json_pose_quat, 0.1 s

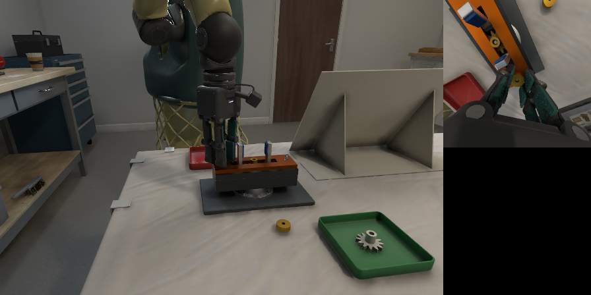R 668 -290 107, 0 0 -100, 37 -93 0, 21. Base. Camera 1126 -552 334, -80 47 -37, 51 86 -1
{"arm": {"position": [0.668, -0.290, 0.107], "rotation": [0.001, -0.982, -0.190, 0.000], "gripper": 0.021}, "base": [0.000, 0.000, 0.000]}

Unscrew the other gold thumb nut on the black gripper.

{"arm": {"position": [0.666, -0.290, 0.107], "rotation": [0.001, -0.977, -0.214, 0.000], "gripper": 0.013}}
